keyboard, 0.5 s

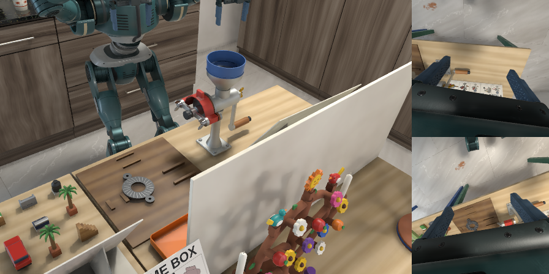R -218 509 1249, 0 100 0, 85 0 52, 110. L 136 532 1416, 0 100 0, 85 0 52, 110. Base. Camera 1682, 4 62 78, 100 -7 0

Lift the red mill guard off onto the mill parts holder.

B 77 -24 2.2
